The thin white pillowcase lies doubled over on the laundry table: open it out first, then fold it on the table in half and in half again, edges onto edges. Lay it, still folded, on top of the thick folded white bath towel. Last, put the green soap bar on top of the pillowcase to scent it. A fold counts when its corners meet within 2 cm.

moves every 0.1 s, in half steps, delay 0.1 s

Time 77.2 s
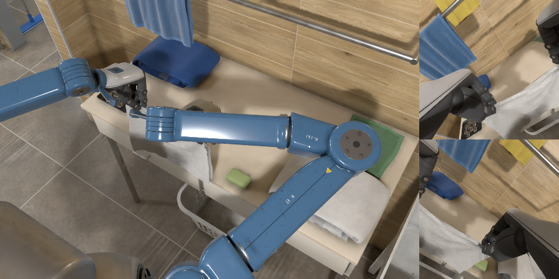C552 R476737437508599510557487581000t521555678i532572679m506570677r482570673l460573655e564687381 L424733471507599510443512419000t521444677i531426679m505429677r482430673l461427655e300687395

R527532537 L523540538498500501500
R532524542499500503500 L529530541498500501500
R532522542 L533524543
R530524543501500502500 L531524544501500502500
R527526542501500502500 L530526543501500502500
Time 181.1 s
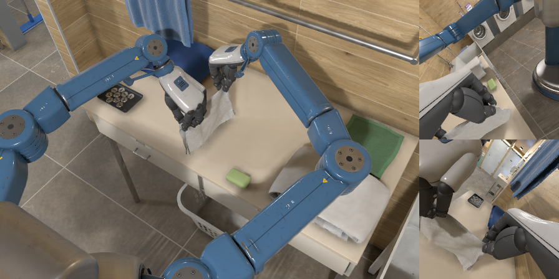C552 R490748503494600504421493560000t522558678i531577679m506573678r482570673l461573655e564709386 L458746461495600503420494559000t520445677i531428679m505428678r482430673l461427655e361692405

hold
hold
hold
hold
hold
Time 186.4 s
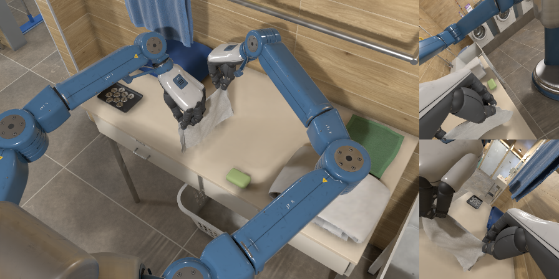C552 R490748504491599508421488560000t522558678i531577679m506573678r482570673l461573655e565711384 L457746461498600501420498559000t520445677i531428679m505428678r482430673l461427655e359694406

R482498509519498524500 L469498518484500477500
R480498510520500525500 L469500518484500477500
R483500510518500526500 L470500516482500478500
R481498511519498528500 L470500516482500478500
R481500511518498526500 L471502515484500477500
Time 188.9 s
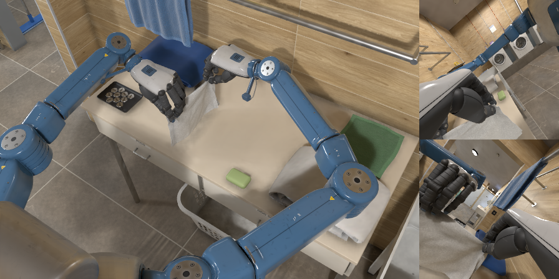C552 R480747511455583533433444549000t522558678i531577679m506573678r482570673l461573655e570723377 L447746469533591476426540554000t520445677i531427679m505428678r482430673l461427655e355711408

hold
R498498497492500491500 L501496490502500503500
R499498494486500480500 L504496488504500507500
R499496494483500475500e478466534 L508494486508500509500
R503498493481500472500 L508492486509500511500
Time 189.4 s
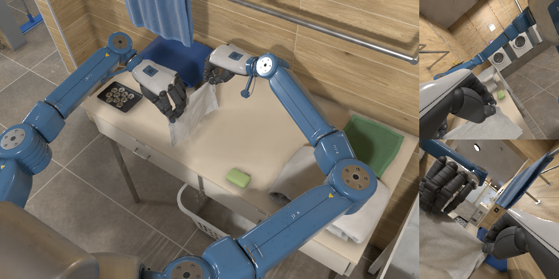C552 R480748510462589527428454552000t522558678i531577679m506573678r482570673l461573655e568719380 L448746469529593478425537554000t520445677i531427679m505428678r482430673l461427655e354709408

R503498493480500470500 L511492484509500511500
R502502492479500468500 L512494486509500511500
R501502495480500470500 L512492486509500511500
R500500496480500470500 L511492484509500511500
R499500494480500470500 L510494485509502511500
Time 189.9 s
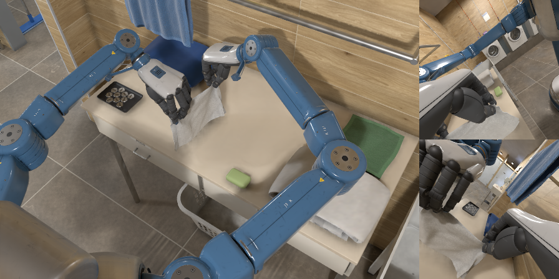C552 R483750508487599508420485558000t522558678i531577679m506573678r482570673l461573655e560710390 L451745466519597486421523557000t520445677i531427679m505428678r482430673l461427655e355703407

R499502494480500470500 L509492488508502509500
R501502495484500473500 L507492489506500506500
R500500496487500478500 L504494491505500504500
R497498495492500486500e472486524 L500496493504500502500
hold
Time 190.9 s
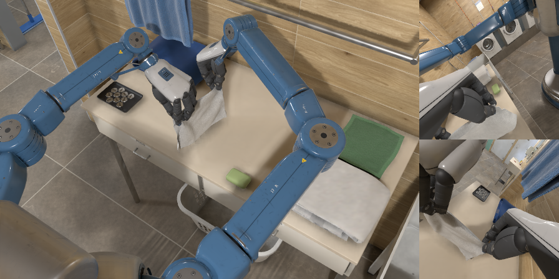C552 R485751507511599491420514559000t522558678i531577679m506573678r482570673l461573655e551704399 L453744464511599492420514559000t520445677i531427679m505428678r482430673l461427655e356699407

hold
hold
hold
hold
hold
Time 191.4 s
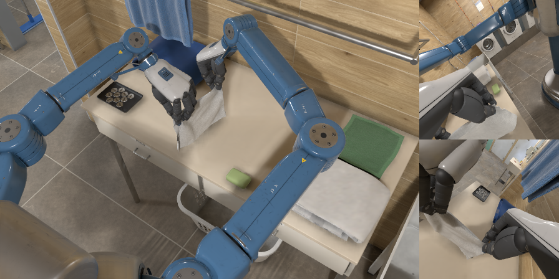C552 R485751507511599491420514559000t522558678i531577679m506573678r482570673l461573655e551704399 L453744464511599491420514559000t520445677i531427679m505428678r482430673l461427655e356699407

hold
hold
hold
hold
hold
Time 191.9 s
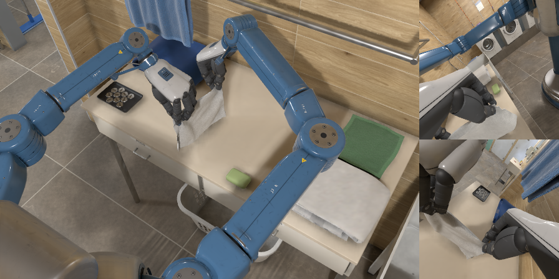C552 R485751507511599491420514559000t522558678i531577679m506573678r482570673l461573655e551704399 L453744464511599491420514559000t520445677i531427679m505428678r482430673l461427655e356699407

hold
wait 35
R507504491 L506496490
R514510485503500501500 L516496484
R522508482504500502500 L523498479
R525502480 L524498478
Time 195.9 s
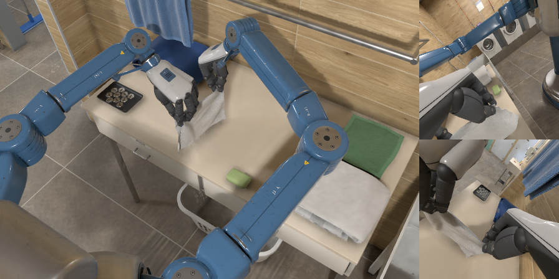C552 R488753505511599493420513559000t522558678i531577679m506573678r482570673l461573655e555705396 L456744462511599491420514559000t520445677i531427679m505428678r482430673l461427655e357699407

R524502478501498502500 L523496479
R523502479501498502500 L521496480
R522500482501500502500 L518498480
R519498484501500502500 L515498482
R510498489501500502500 L509496488
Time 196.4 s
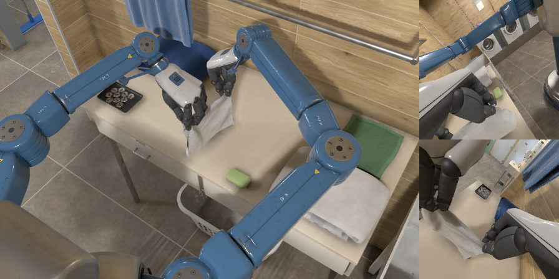C552 R494754500509599494419511558000t522558678i531577679m506573678r482570673l461573655e560707390 L462744458511599492420514559000t520445677i531427679m505428678r482430673l461427655e358699407

L501496495
hold
hold
hold
hold
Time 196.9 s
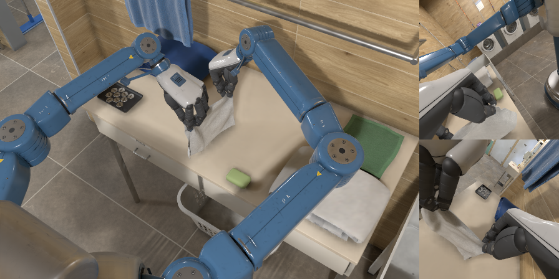C552 R495754500508599494419510558000t522558678i531577679m506573678r482570673l461573655e561707389 L463744458511599491420514559000t520445677i531427679m505428678r482430673l461427655e359699407

hold
hold
R499496498
hold
hold
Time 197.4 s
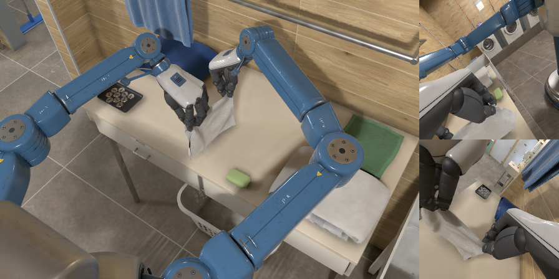C552 R495754500508599494419510558000t522558678i531577679m506573678r482570673l461573655e561707389 L463744458511599491420514559000t520445677i531427679m505428678r482430673l461427655e359699407

hold
hold
hold
hold
hold
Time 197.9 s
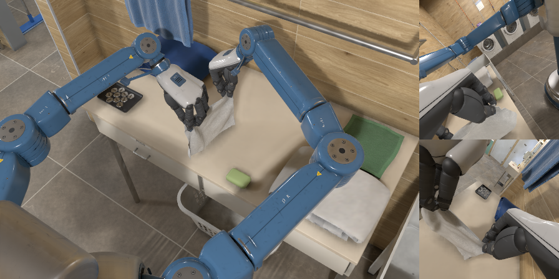C552 R495754500508599494419510558000t522558678i531577679m506573678r482570673l461573655e561707389 L463744458511599491420514559000t520445677i531427679m505428678r482430673l461427655e359699407

hold
hold
hold
hold
hold
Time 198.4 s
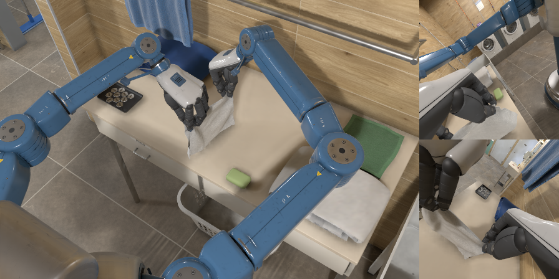C552 R495754500508599494419510558000t522558678i531577679m506573678r482570673l461573655e561707389 L463744458511599491420514559000t520445677i531427679m505428678r482430673l461427655e359699407

hold
hold
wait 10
R496506498 L496498498501500502500
R492516498 L496498500504498502500
R492522498501500502500 L497496502504498502500
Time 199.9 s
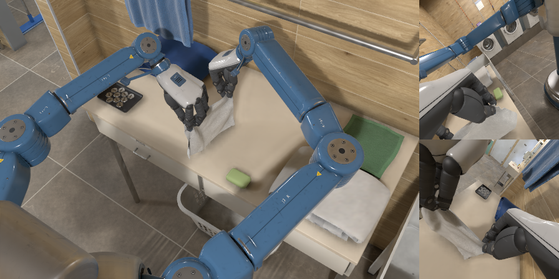C552 R494756500508599494419510558000t522558678i531577679m506573678r482570673l461573655e561708390 L463744458510599493420513559000t520445677i531427679m505428678r482430673l461427655e359698407

R492520498e496508505 L494496501504500502500
R492520498e497504502 L494496501503500505500
R492518498503500501500 L492496502503500505500
R492518498 L494496501504500502500
R493518500501502502500 L494496501504500502500
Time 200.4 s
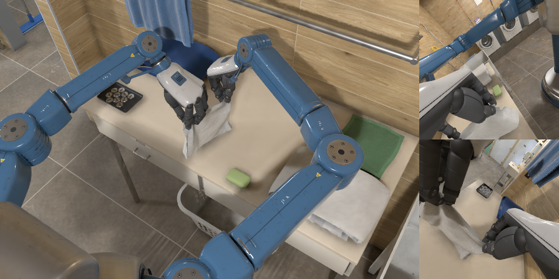C552 R492762500507600495419509558000t522558678i531577679m506573678r482570673l461573655e561709389 L462744460507600495419508559000t520445677i531427679m505428678r482429673l461427655e360697406

R495512499
R496502498501500502500
hold
hold
hold
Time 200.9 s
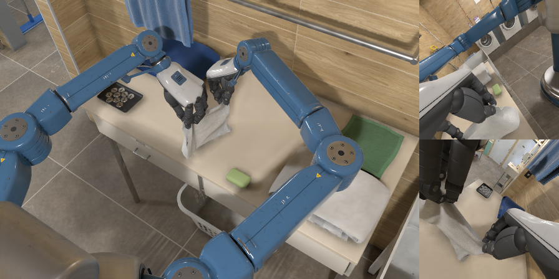C552 R491764500506600495419508559000t522558678i531577679m506573678r482570673l461573655e561710389 L461744460506600496419507559000t520445677i531427679m505428678r482429673l461427655e361696406

hold
hold
hold
R501496497
hold
hold
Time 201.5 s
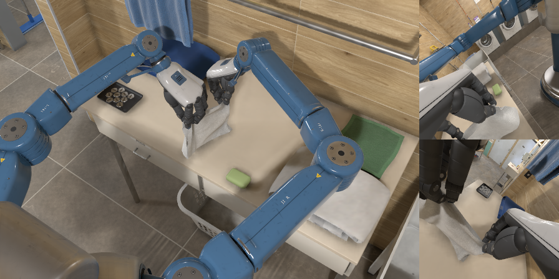C552 R491764500506600495419508559000t522558678i531577679m506573678r482570673l461573655e561710389 L461744461506600496419507559000t520445677i531427679m505428678r482429673l461427655e361696406

hold
hold
R497508495e498500501 L496504493
R495518491503500501500 L495514491503500501500
R495522491 L495518491504500502500
R497524490504500502500 L494518490
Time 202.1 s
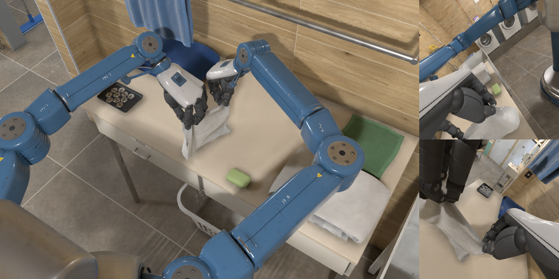C552 R491767499505600496419507559000t522558678i531577679m506573678r482570673l461573655e562711388 L461746460505600497419506559000t520445677i531427679m505428678r482429673l461427655e359696407

R497524490 L495516491501500502500
R497524490 L495516491
R495522491503500501500 L496516489501500502500
R495520491504500502500 L494516490
R496514493 L496508493503500501500
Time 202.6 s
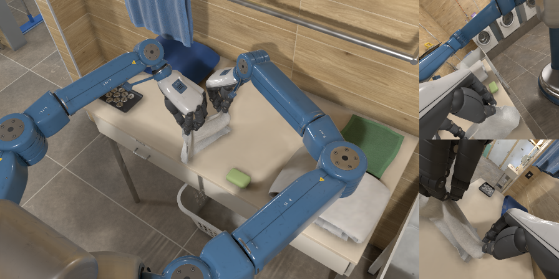C552 R490774497504600498419504559000t522558678i531577679m506573678r482570673l461573655e564714385 L460752459503600498419504559000t520445677i531427679m505428678r482429673l461427655e357698407

L497500495
hold
hold
hold
hold
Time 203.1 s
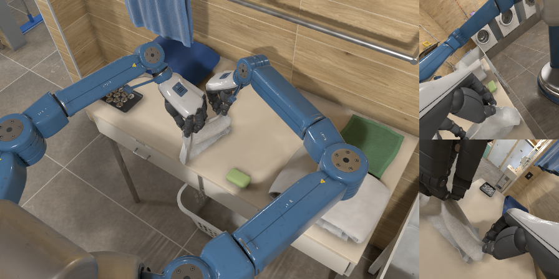C552 R489775497503600499419503559000t522558678i531577679m506573678r482570673l461573655e565714385 L460753458503600499419503559000t520445677i531427679m505428678r482429673l461427655e356698407

hold
hold
hold
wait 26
R491500505 L491502501
R480504514501500502500 L487508505501500502500
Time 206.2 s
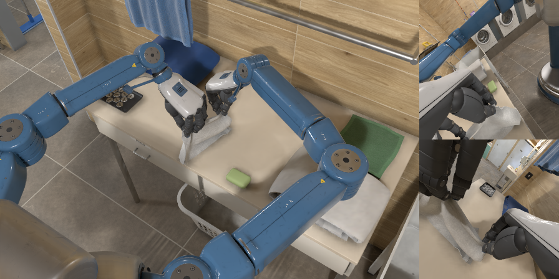C552 R489775497503600499419503559000t522558678i531577679m506573678r482570673l461573655e564714386 L460753459503600499419503559000t520445677i531427679m505428678r482429673l461427655e356699407

R474506518 L484512508
R475508517501500502500 L485512506501498502500
R478512513 L484512508
R481518511504502502500 L485512506501500502500
R484522508e486510515 L487510505
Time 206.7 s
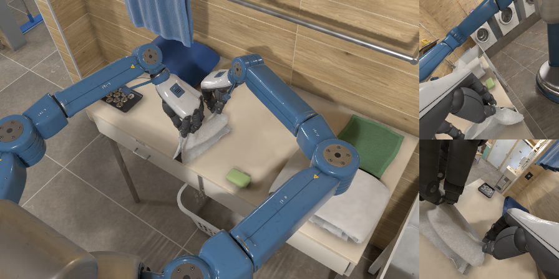C552 R483779502501600499419502559000t522558678i531577679m506573678r482570673l461573655e560716390 L456757462501600499419502558000t520445677i531427679m505428678r482430673l461427655e356700407

R489522504e488506512 L489510504501500502500
R492512502501500502500
L493500497
L497496495503500501500
hold
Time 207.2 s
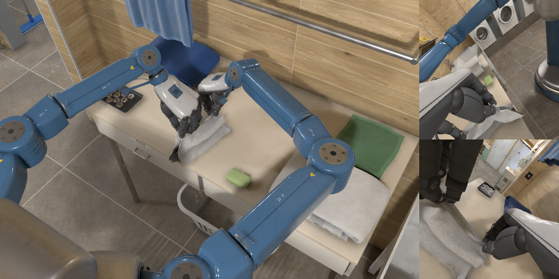C552 R481783503500600499419500559000t522558678i531577679m506573678r482570673l461573655e559717391 L454759463500600499419501559000t520445677i531427679m505428678r482430673l461427655e355701407

hold
hold
Rt503530488i498483493m500494496r500501500l500501500
Rt501512494i499496497m500504498r500510501l499509501
Rt500490499i499513501m500512500r500518501l499515501
Rt500481500i499516500m500518501r500523501l500518500
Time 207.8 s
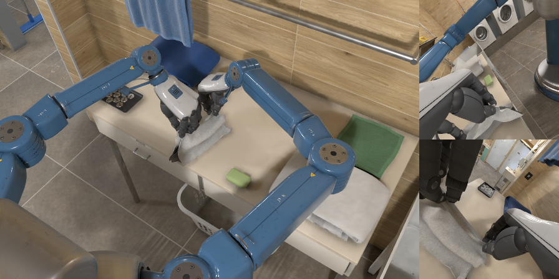C552 R481783504500600499419500559000t522559676i530580679m506578677r482580673l460582656e559717391 L454759463500600500419500559000t520445677i531427679m505428678r482430673l461427655e355701407

Rt500477500i499517499m500516500r500514499
Rt499486500i500508498m500510500r500507499l501510499 L498496497
Rt500496500i500502499
hold
Rt500501500
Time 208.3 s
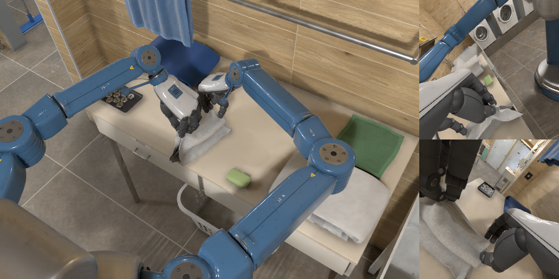C552 R481783504500600500419500559034t522538677i530594678m506594678r482594673l461598655e559717391 L454759463500600500419500559000t520445677i531427679m505428678r482430673l461427655e355700407

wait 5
R499490498
R503478501
R510466501502500499500
R517458501
R525460495
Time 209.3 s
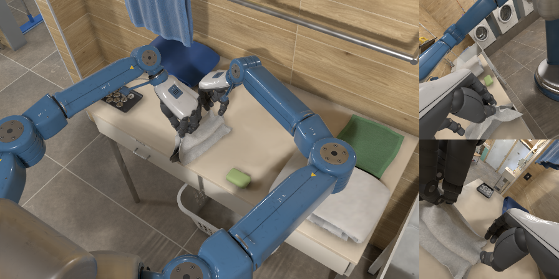C552 R483778504500600500419500559034t521539676i530594678m506594678r482594673l461598655e560715391 L454759463500600500419500559000t520445677i531427679m505428678r482430673l461427655e355700407

R534474482
R537490473
R533496473
R523496479
hold
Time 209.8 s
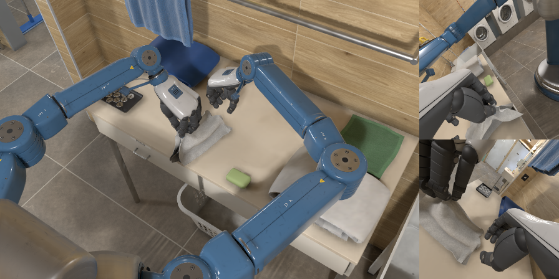C552 R492774500500600501419500559034t521539676i530594678m506594678r482594673l461598655e565715384 L455759463500600500419500559000t520445677i531427679m505428678r482430673l461427655e355700407

hold
hold
hold
hold
hold
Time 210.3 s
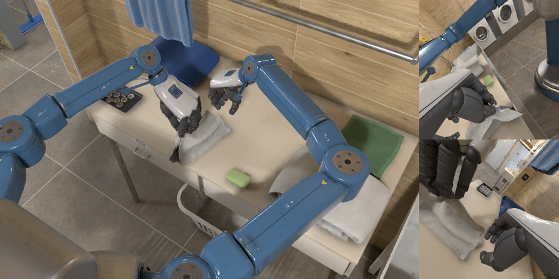C552 R492774499500600500419500559034t521539676i530594678m506594678r482594673l461598655e565715384 L454759463500600500419500558000t520445677i531427679m505428678r482430673l461427655e355701407

R501496497
R502496496
hold
hold
hold
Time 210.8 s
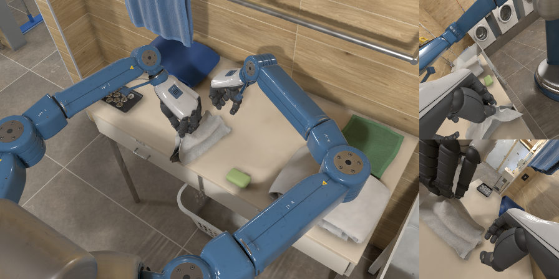C552 R493774499500600500419500559034t521539676i530594678m506594678r482594673l461598655e566715384 L454759463500600500419500559000t520445677i531427679m505428678r482430673l461427655e355700407

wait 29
R502504480501498497500
R509510464
R513514452498498497500
R515514451496498498500e518498475
R515518451495498496500
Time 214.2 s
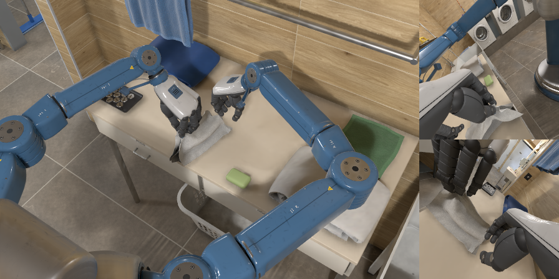C552 R496777490503600499419503558034t521539676i530594678m506594678r482594673l461598655e570714377 L454759463500600500419500559000t520445677i531427679m505428678r482430673l461427655e355701407

R513520455
R507532465496500498500
R504540479
R502536492
R501526497
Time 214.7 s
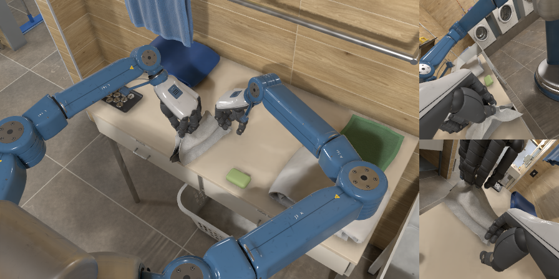C552 R498786483505600497418505558034t521539676i530594678m506594678r482594673l461598655e573716372 L454759463500600500419500559000t520445677i531427679m505428678r482430673l461427655e355701407

R498512497
R498500497
hold
hold
hold
hold
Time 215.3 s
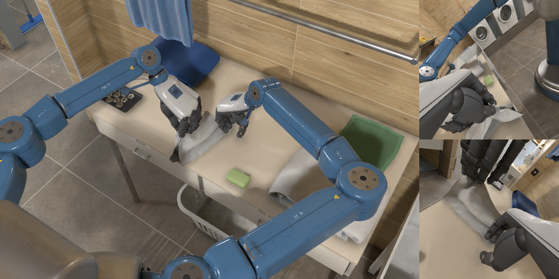C552 R499788483504600497418505558034t521539676i530594678m506594678r482594673l461598655e573717372 L454759463500600500419500559000t520445677i531427679m505428678r482430673l461427655e355701407

hold
R497498499
hold
hold
R498496497
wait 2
R499498498
hold
R498500497
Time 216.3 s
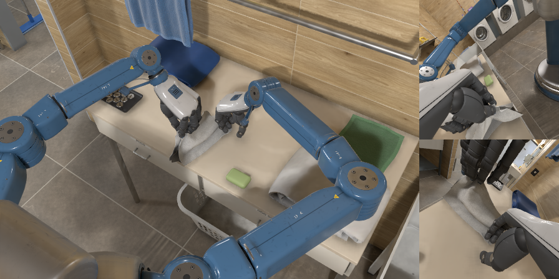C552 R498788483504600497418505558034t521539676i530594678m506594678r482594673l461598655e573717373 L454759463500600500419500559000t520445677i531427679m505428678r482430673l461427655e355701407

R498500497
hold
hold
hold
R512498488 L498498492
R525498480500498500500 L500498488
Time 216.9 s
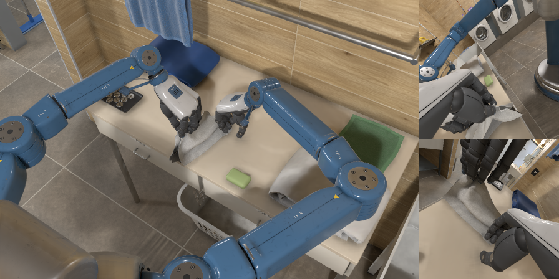C552 R499789482505600497418505558034t521539676i530594678m506594678r482594673l461598655e573717372 L454759463500600500419500559000t520445677i531427679m505428678r482430673l461427655e355701407

R534498475 L502496485
R535498472500498500500 L504496484
R536496471 L504498484
R537498473 L503498482
R537498473499498498500 L503498482
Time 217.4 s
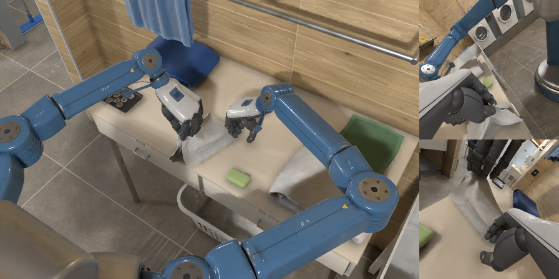C552 R509789476504600498417505556034t521539676i530594678m506594678r482594673l461598655e578716363 L456759459500600500419500559000t520445677i531427679m505428678r482430673l461427655e353700407

R536498474 L503496482
R536498474 L501496483
R536498474500498500500i500499501 L502496485
R531498474 L502498487
R529498478 L500498488
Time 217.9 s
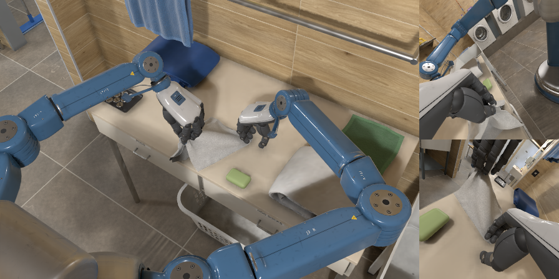C552 R519789469504600498416505555034t521539676i530594679m506594678r482594673l461598655e582715354 L457759455500600500419500558000t520445677i531427679m505428678r482430673l461427655e351700407

R516500488
R504500495i500499499
R499500498
hold
hold
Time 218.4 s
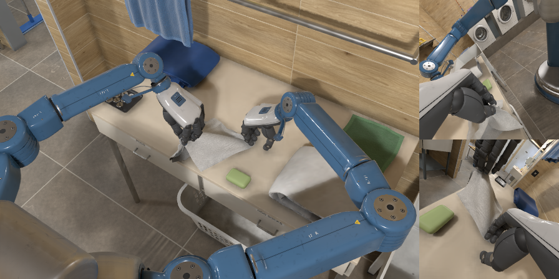C552 R522789468504600498416505555034t521539676i530595678m506594678r482594673l461598655e583715352 L457759455500600500419500559000t520445677i531427679m505428678r482430673l461427655e351700407

hold
Ri500498499
L498496497
Ri500498500
hold
hold
hold
hold
hold
Ri499500500
hold
hold
hold
hold
hold
hold
Ri501501500
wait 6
R498478501500496500500i499500500 L498500497
R498458504501492502500
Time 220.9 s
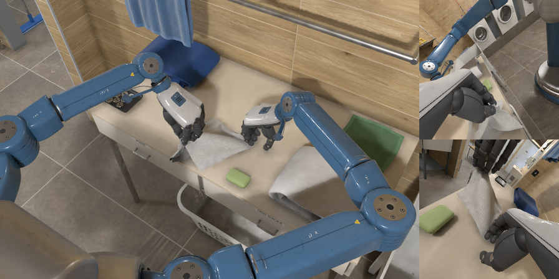C552 R522789468504600498416505554034t521539676i530595678m506594678r482594673l461598655e583715353 L457759455500600500419500559000t520445677i531427679m505428678r482430673l461427655e351700407

R487440513502488503500 L496502498
R474434523501484506500 L496502498
R453450538501482506500 L498504497
R434472549501482506500e464502580 L499504498
R425484554502484503500e456500587 L499504498
